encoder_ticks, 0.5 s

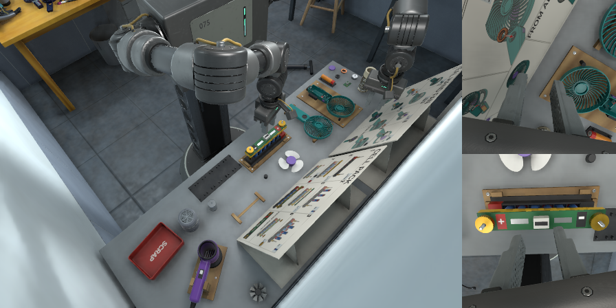R joints 111 -5 -111 121 -60 7 15, 358 -2 144, 0 0 -100, 31 -95 0, 34. L joints 113 42 -127 105 -65 11 83, 513 339 141, 0 0 -100, -92 -39 0, 28. Torso joints 729. Base. Camera 783 -410 924, -45 27 -85, 59 80 -6
3315,1994,786,3422,1364,2131,2223,34,3333,2520,606,3245,1306,2173,2997,28,729,0,0,2048

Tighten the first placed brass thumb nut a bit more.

3337,2019,752,3454,1398,2123,1721,34,3331,2520,606,3244,1307,2172,2997,28,731,0,0,2048
